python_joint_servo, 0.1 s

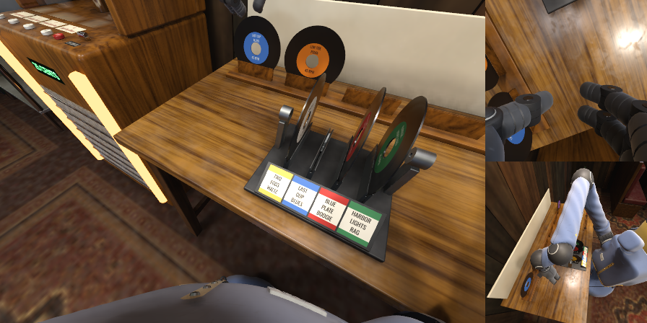R joints 151 10 -116 96 -72 59 42, 627 69 1035, -1 0 -100, -63 77 1, 30, tips 0 -27 176, 15 25 178, -15 25 178. Torso joints 304. Base. Head 8 50. Camera 130 9 1116, 63 9 -77, 14 -99 0
arm.servo_j([2.633, 0.174, -2.022, 1.677, -1.250, 1.022, 0.738])
arm.gripper.move(0.030)
arm.move_thumb(0.000, -0.027, 0.176)
arm.move_index(0.015, 0.025, 0.178)
arm.move_middle(-0.015, 0.025, 0.178)
torso.move(0.304)
base.move(0.000, 0.000, 0.000)
head.move(0.141, 0.871)

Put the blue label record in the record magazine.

arm.servo_j([2.635, 0.126, -2.107, 1.599, -1.213, 1.033, 0.573])
